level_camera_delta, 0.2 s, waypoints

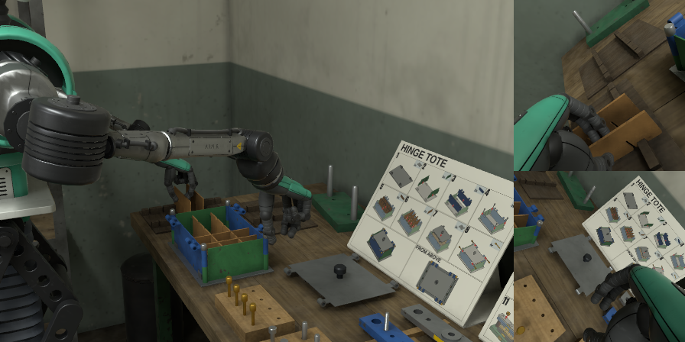R 41 461 1059, 0 100 0, 65 0 76, 31, tips 15 24 124, 24 70 125, 6 70 125, -10 40 66, -22 39 60. L -214 602 1645, 4 100 2, -91 5 -42, 18, tips 15 -30 124, 24 -62 126, 6 -63 125, -10 -40 66, -22 -39 59. Base. Camera 664, 0 31 95, 100 0 0

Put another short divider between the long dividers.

R500500500500500500501t500500500m500500500r500500500l500500500 L500501500500500500493t500496500i500505500m500504501r500500500l500500500 B500500500
